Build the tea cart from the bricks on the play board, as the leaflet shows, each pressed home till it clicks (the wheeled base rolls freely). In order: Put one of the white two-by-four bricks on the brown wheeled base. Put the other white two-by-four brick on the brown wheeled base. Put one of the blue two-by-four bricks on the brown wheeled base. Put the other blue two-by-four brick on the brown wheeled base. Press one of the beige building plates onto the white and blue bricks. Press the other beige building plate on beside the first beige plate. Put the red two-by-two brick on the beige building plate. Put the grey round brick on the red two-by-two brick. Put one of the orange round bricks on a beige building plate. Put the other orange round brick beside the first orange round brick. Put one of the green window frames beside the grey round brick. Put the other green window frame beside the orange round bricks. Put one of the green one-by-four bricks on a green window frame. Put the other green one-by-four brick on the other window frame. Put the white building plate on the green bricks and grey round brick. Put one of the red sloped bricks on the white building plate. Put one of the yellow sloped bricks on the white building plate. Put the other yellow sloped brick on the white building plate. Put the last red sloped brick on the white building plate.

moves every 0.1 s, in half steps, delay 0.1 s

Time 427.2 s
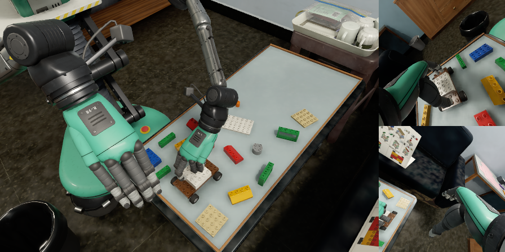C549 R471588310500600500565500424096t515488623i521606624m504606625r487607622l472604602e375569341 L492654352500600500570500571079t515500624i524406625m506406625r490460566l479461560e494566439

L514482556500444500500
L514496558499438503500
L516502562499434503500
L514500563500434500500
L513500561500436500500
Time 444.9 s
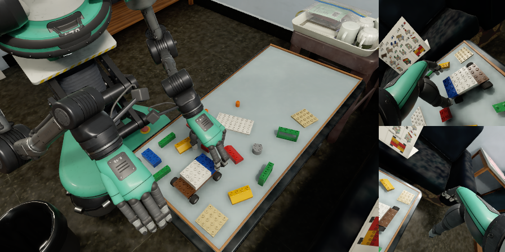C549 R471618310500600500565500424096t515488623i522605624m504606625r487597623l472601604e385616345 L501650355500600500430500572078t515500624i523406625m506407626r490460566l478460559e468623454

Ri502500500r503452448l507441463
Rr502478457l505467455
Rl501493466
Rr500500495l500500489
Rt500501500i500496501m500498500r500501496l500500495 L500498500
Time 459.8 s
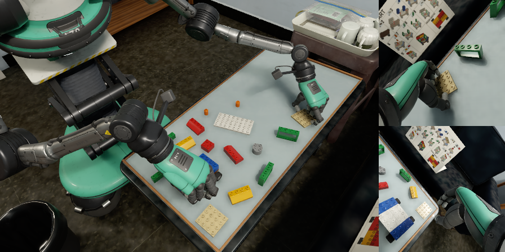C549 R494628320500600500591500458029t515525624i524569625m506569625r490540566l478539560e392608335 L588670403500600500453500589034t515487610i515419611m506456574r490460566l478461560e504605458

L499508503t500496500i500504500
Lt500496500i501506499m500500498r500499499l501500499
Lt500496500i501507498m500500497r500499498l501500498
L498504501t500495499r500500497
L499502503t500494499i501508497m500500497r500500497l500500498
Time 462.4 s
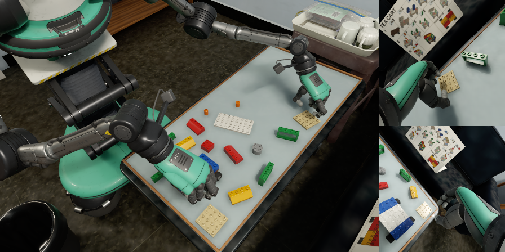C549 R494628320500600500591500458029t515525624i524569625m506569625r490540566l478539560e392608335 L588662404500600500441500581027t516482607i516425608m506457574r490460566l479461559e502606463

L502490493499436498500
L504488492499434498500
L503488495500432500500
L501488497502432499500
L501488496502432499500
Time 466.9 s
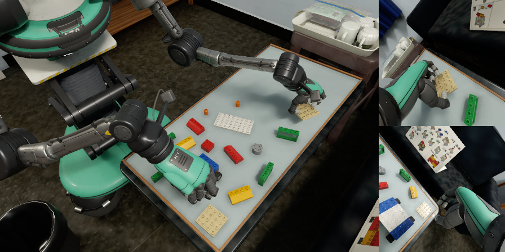C549 R494628320500600500591500458029t515525624i524569625m506569625r490540566l478539560e392608335 L581655397500600500406500466029t515483609i516422609m506456564r490458557l478459552e490615439

L406494450501538502500e453522532
L401500447501538502500i503519493m500499499r500500499l500499499e463516543
L402502449500538500500e475510546
L405498451498540501500e474508538
L407494452499540503500e473508527
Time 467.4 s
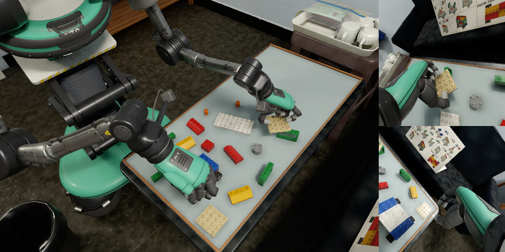C549 R494628320500600500591500458029t515525624i524569625m506569625r490540566l478539560e392608335 L555653383501600500400501500030t516483609i516422609m506455563r490457556l478458551e479621449

L410494453501540502500
L409496451501538502500
L406498450499538503500
L403498451499540503500
L403498453500540500500
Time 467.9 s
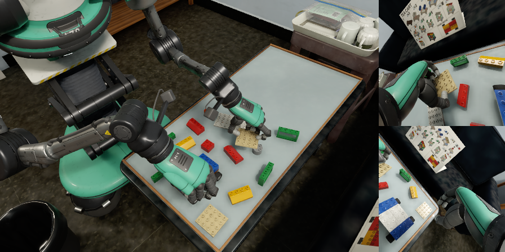C549 R494628320500600500591500458029t515525624i524569625m506569625r490540566l478539560e392608335 L530652370500600500407500536030t516483609i516422609m506455563r490457556l478458551e472623454

L403498453500538500500
L405500452499536503500e492500502
L417498455499534503500
L431498461500530500500
L449502470500524500500
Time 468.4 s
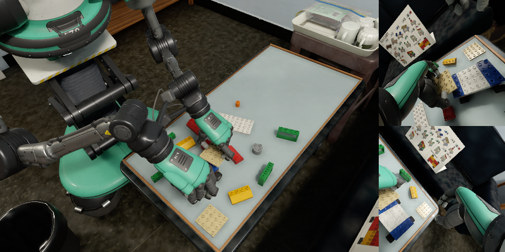C549 R494628320500600500591500458029t515525624i524569625m506569625r490540566l478539560e392608335 L506652357500600501424500565029t516483609i516422609m506455563r490457556l478458551e468623455

L464506480499516503500
L481508491499508503500
L491508497
L498506501500502500500
hold
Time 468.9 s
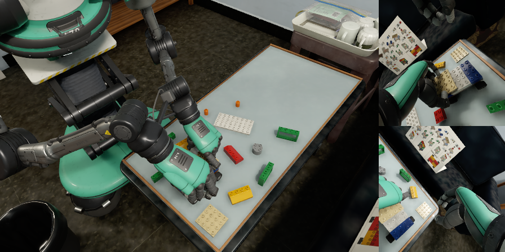C549 R494628320500600500591500458029t515525624i524569625m506569625r490540566l478539560e392608335 L499654353499600500431499573029t516483609i516422609m506455563r490457556l478458551e467623454

hold
L500498500
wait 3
L500498500
hold
hold
L498498501
hold
L498502501
L498510501
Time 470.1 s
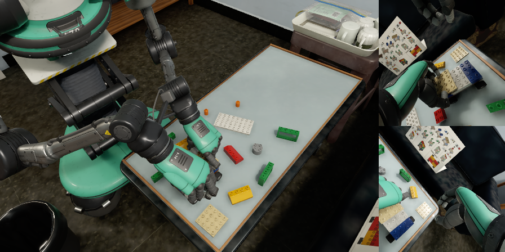C549 R494628320500600500591500458029t515525624i524569625m506569625r490540566l478539560e392608335 L499654354500600500432499573029t516483609i516422609m506455563r490457556l478458551e468623454

L496512501
L498508501499500498500
L500506500
L502506499
L501504497
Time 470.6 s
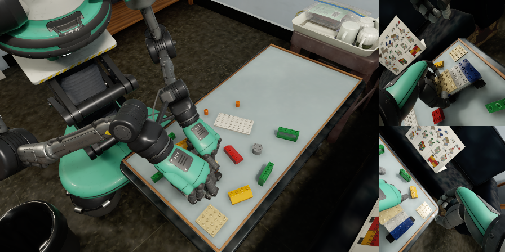C549 R494628320500600500591500458029t515525624i524569625m506569625r490540566l478539560e392608335 L498656354500600500432500573029t516483609i516422609m506455563r490457556l478458551e467623454

L503502497
L503500497
hold
L502500499
hold
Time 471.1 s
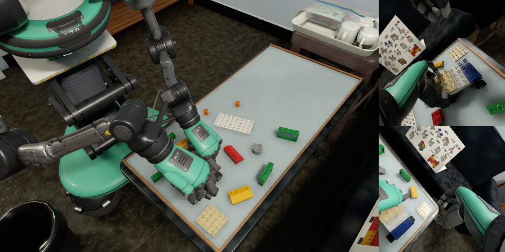C549 R494628320500600500591500458029t515525624i524569625m506569625r490540566l478539560e392608335 L499657353500600500432500573030t516483609i516422609m506455563r490457556l478458551e467623454

L501502502
hold
hold
hold
L498508501497500497500
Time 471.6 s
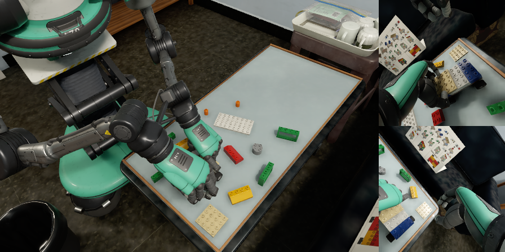C549 R494628320500600500591500458029t515525624i524569625m506569625r490540566l478539560e392608335 L499657353500600500432500573030t516483609i516422609m506455563r490457556l478458551e467623454

L496516501494500495500
L497522503492500496500
L499530504491500499500
L500534506493500504500
L502538506497500511500
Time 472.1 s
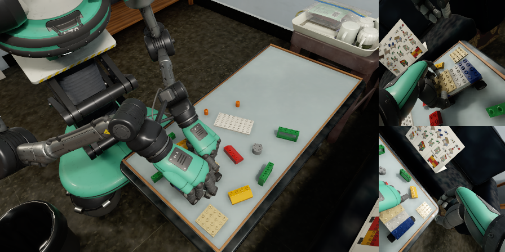C549 R494628321500600500591500458029t515525624i524569625m506569625r490540566l478539560e392608336 L498658353503600493432507573030t515483607i516422609m506455563r490457556l478458551e466623457

L503540503507500515500
L505540503515502514500
L503540501519500509500
L503538501521500500500
L499536503518500492500
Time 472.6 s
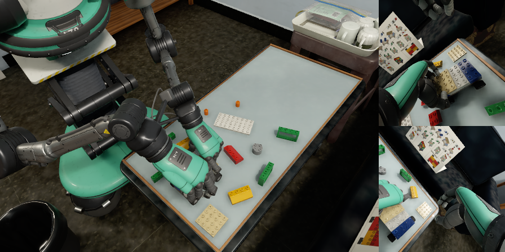C549 R494628321500600500591500458029t515525624i524569625m506569625r490540566l478539560e392608336 L499658353495600499432497573030t515484607i516423605m506455563r490457556l478458551e468623454

L499536503514500485500i502516497
L497536505503500484500
L498534507494502487500
L501536508489502499500
L502536508488502508500
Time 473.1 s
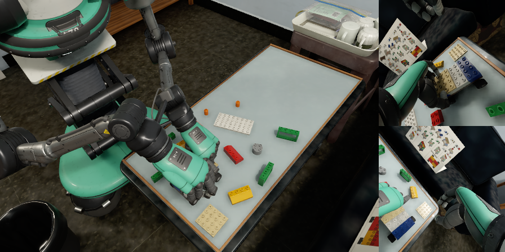C549 R494628321500600500591500458029t515525624i524569625m506569625r490540566l478539560e392608336 L498658353506600500432504573029t515482606i516422607m506455563r490457556l478458551e467623453

L504536507e505498523
L504536505499502503500t503483497i503519494
hold
Lt502485499i502517496
L501538504t502489499i502513497l500501500
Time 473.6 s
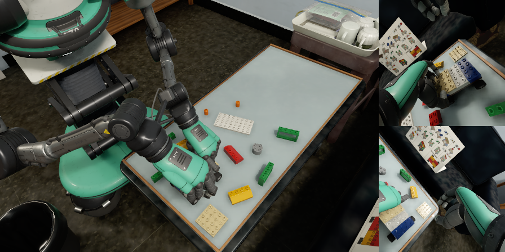C549 R494628321500600500591500458029t515525624i524569625m506569625r490540566l478539560e392608335 L498658353502600496432505573028t515482606i516422607m506455563r490457556l478458551e468623457

L501542502503500497500t502492500i502510498m500501501r500500501l501501501
L501546502506500494500t502495501i501507499m500501503r500501502l501501502
L503548501511502496500t501498501i500504500m500501504r500501503l501501503
L505550503516502503500
L506550505516500510500m500500503r500501503l500501502
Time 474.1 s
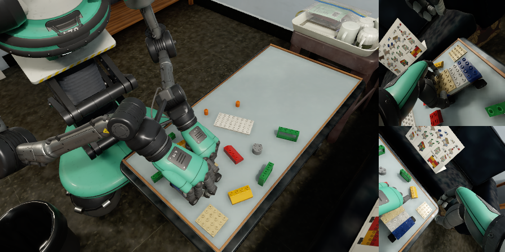C549 R494627321500600500591500458029t515525624i524569625m506569625r490540566l478539560e392608335 L498658352504600500432503573028t515483606i516422606m506456566r490458559l479459553e468623454

L504550505510500512500
L502548506506500505500t501498501i500502502m500500502r500500502l500501502
L500546506503502495500
L500548506496502489500
L501548508492502488500
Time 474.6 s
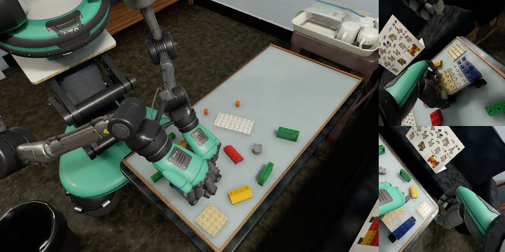C549 R494628321500600500591500458029t515525624i524569625m506569625r490540566l478539560e392608335 L498659352503600503432500573029t515483607i516423606m506456569r490459562l478461556e469623452

R503506497 L503504497500500500500
hold
hold
hold
hold
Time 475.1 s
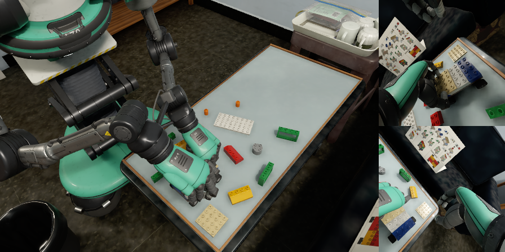C549 R494628320500600500591500458029t515525624i524569625m506569625r490540566l478539560e392608335 L498658352504600502432501573029t515484607i516423607m506456569r490459562l478461556e468624452

L499508503
hold
R486494494500502500500
R469484487500506500500 L499510503m500500501r500501501
R450476476500512500500 L498508501t500499501i500501501m500501502l501500501
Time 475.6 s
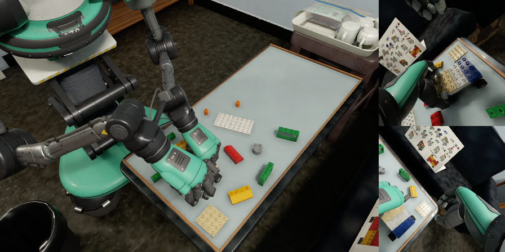C549 R492627320500600500590500457029t515525624i524569625m506569625r490540566l478539560e391608335 L498658352504600502432502573029t515483607i516423607m506456569r490459562l478461556e468623453

R437468467501516502500 Lt500501503i499498504m500501503r500500502l501500502
R424460459501518502500 L498506501t500504504i499496506m500500504r500500502l500500502
R416454453500518500500 L499506503i499495505r500500502l500500502
R415454458500518500500 L501506504t499505503i499494504r500500502l500500502
R420458467501518502500 Lt498507503i499493504
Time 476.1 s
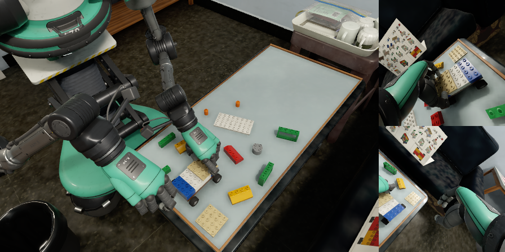C549 R473616310501600499583499444029t515525624i524569625m506569625r490540566l478539560e379608332 L498657351504600501432502573029t515484610i515422611m506456574r490459565l479461559e468623453

R435466474501514502500 L499508503t498508503i499492503
R451478478501510502500 L499506503t499508503
R472490484 L498494494t500507503i500498500
L500476485t501507502i501502499e520496483
L503470457498498501500t502502500i501503499e537492459
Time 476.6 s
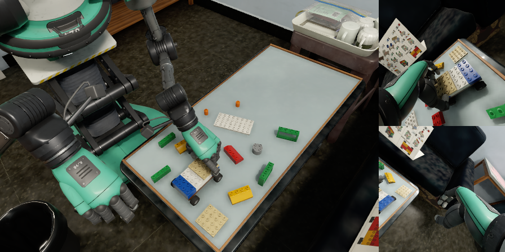C549 R460610304500600500577500436029t515525624i524569625m506569625r490540566l478539560e370607330 L498656351504600502432501573041t513491614i514415614m506456574r490459566l479461560e468623452

L506478427499496503500t502497498e554484431
L508490399499496504500e567472407
L512498387497496505500t500497499e573456399
L514508397e556456411
L513518420497498503500e521468428
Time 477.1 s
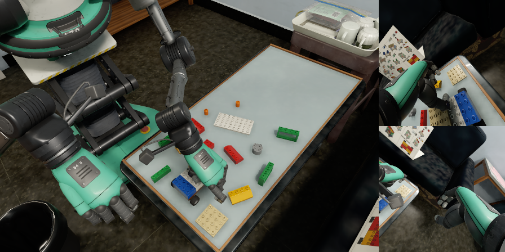C549 R460609304500600500577500436029t515525624i524569625m506569625r490540566l478539560e370607329 L501652327501600501430500571037t515489612i515417614m506456574r490459566l479461560e483617432

L506528452e497486459
L502532479498498501500e493496483
L498524494
L498510501
hold
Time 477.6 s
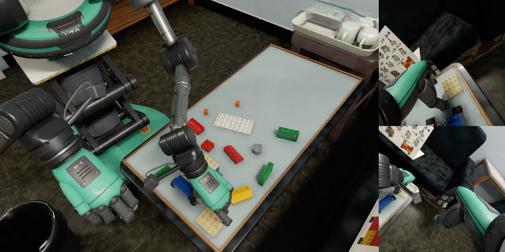C549 R460610304500600500577500436029t515525624i524569625m506569625r490540566l478539560e370607329 L502658318500600501429500570037t515489612i515417614m506456574r490459566l479461560e485613421

hold
L500502500
hold
L500508500
L499528498
L499546496
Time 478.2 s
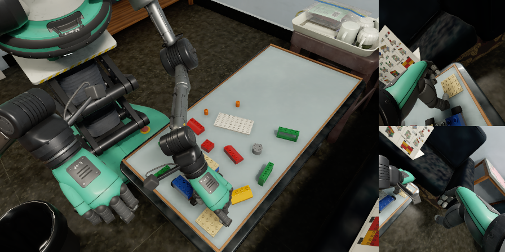C549 R460610304500600500577500436029t515525624i524569625m506569625r490540566l478539560e370607329 L502659318500600500429500570037t515489612i515417614m506456574r490459566l479461560e485613421

L499546496
L499538498
L500526500
L501516502
L501508502
